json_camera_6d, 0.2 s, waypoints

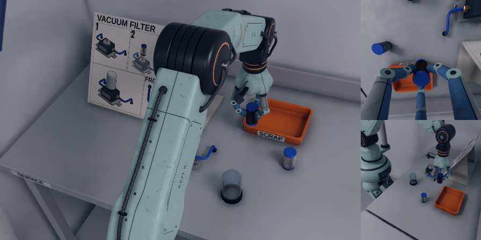R 196 -25 1120, 9 71 70, -48 -58 66, 26, tips 0 -20 146, 19 11 146, -19 11 146. Base. Camera 917, -10 -70 -70
{"arm": {"position": [0.196, -0.025, 1.120], "rotation": [-0.872, 0.396, -0.287, -0.481, -0.583, 0.656], "gripper": 0.026, "thumb": [0.000, -0.020, 0.146], "index": [0.019, 0.011, 0.146], "middle": [-0.019, 0.011, 0.146]}, "base": [0.000, 0.000, 0.000]}

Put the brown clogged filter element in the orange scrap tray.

{"arm": {"position": [0.228, -0.036, 1.138], "rotation": [-0.872, 0.401, -0.282, -0.480, -0.584, 0.654], "gripper": 0.012, "thumb": [0.000, -0.006, 0.140], "index": [-0.001, 0.002, 0.136], "middle": [0.000, 0.000, 0.136]}, "base": [0.000, 0.000, 0.000]}
